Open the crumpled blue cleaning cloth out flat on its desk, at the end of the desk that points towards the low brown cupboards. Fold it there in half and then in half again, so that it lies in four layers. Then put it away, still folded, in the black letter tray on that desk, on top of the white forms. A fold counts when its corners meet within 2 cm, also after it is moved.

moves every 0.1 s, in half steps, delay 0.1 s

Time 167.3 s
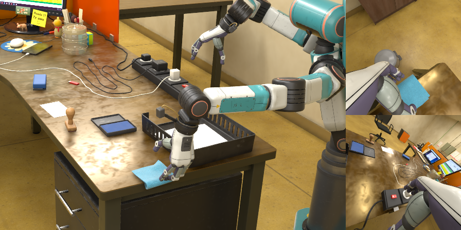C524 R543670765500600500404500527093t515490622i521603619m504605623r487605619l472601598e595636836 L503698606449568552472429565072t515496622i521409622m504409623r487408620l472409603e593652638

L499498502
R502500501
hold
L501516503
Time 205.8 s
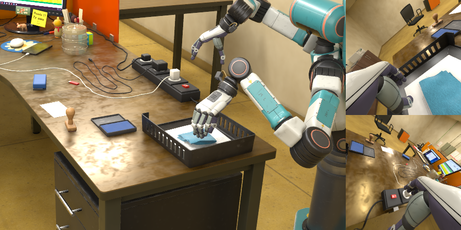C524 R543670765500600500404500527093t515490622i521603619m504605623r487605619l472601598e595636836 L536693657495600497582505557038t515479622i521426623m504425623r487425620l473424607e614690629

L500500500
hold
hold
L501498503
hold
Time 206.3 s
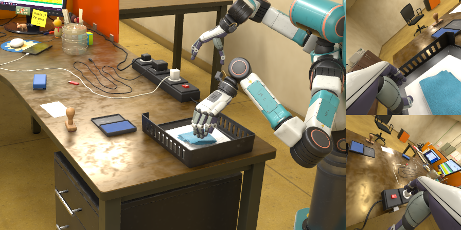C524 R543670765500600500404500527093t515490622i521603619m504605623r487605619l472601598e595636836 L536694657496600497582505557038t515479622i521426623m504425623r487425620l473424607e614690629

hold
hold
L497508519494498491500t500496499i500502500m500504499r500504500l500507501e494432487
L493518541489494484500t500494499i500504500m500506499r500506500e487354480
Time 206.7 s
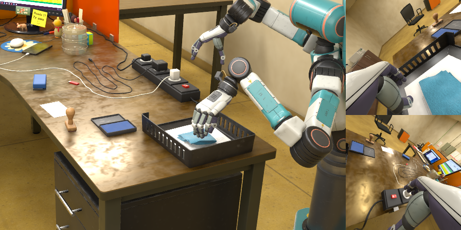C524 R543670765500600500404500527093t515490622i521603619m504605623r487605619l472601598e595636836 L536693658496600497582505557038t515479622i521426623m504425623r487425620l473424607e614690629

R502498501 L493522543489492484500m500505500
L497526531493492486500t500496500i500503500m500504500r500505500
R499500497 L497530519495494490500t500497500i500503500m500503500l500499500e483388520
L499528509i500503500
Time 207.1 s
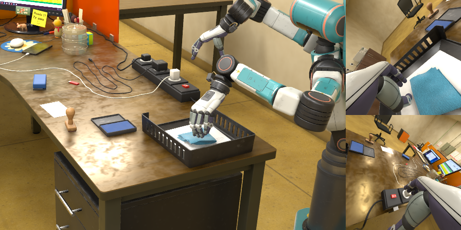C524 R543670765500600500404500527093t515490622i521603619m504605623r487605619l472601598e595636836 L535699666509599489579500561027t515473622i521430623m504432623r487432620l473431608e609651629

L501520503501502498500i500503500l500494500
L500512504502508501500t500496499i500501500
L498508506500512500500t499500500i500499500
L500506507500514500500t499500500i500499500m500499500r500501500l500502500
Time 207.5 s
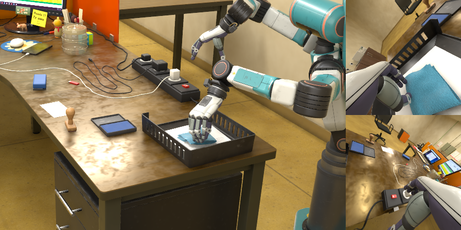C524 R543670765500600500404500527093t515490622i521603619m504605623r487605619l472601598e595636836 L534703667510599488580499560023t516471622i521433623m504433622r487433620l473427608e609652629

R500500500 L499506509500512500500t500494499i500503500m500501500r500504500l500507500
L498508506500510500500t501488496i500507499m500503499l500509500
L500508504500510500500t502486495i500508498m500504499
L501508503t501493498i500505499r500502500l500505500
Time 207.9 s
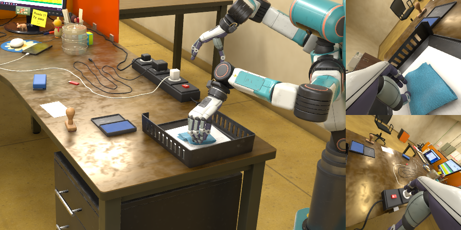C524 R543670765500600500404500527093t515490622i521603619m504605623r487605619l472601598e595636836 L534705669509599487585499552016t515465620i521435623m504434622r487436620l473432608e610654629

L501506503500504500500t500501501i500501500m500501500r500502500
L502502501500502500500t499506503i500497501m500499501
Lm500500501r500502500l500502500
Lt499505502
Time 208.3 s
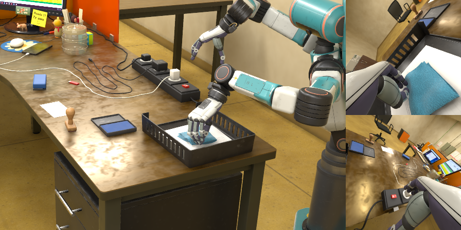C524 R543670765500600500404500527093t515490622i521603619m504605623r487605619l472601598e595636836 L534707669509599487587499549010t516462620i521438622m504436622r487439620l472437608e610657628

L502498501r500502500l500502500
hold
Lt500502500
hold
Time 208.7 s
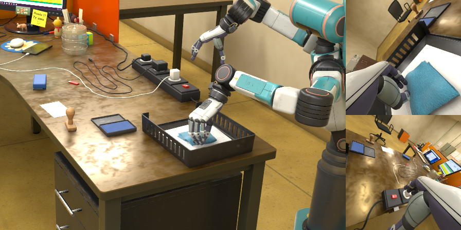C524 R543670765500600500404500527093t515490622i521603619m504605623r487605619l472601598e595636836 L534707669509599487587499550014t515465621i521437622m504436622r487441620l472439608e610657628

hold
L498498503t500501501
hold
L500498500i500499501
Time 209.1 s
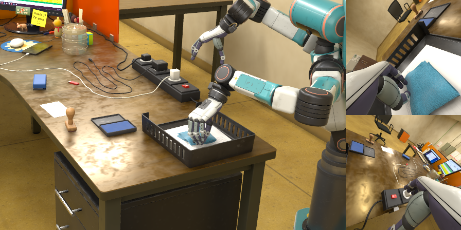C524 R543670765500600500404500527093t515490622i521603619m504605623r487605619l472601598e595636836 L534707669508599487587499549015t515467621i521437622m504437622r487441620l472439608e610656628

L502498497
hold
Li500501500m500501500r500501500l500501500
hold
